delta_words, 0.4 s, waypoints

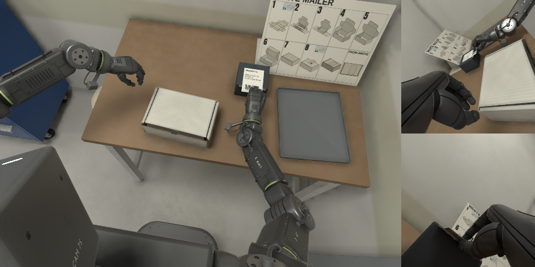R 196 772 528, 16 50 85, 9 -87 49, 0, tips 13 35 104, 14 45 106, 6 37 57, -8 34 51, -18 33 46. L -203 675 490, 14 99 4, -94 15 -32, 9, tips 13 -29 105, 18 -50 105, 4 -50 106, -10 -51 102, -23 -52 92. Base. Camera 1652, 1 91 42, 100 -1 0

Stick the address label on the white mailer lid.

R left 8 up 14 near 36 tipaway 0t501514494i504479491m500500496r500500497l500501497 L up 1 near 2 close 1t500499500i500500500m500500500r500500500l500500500 B500500500
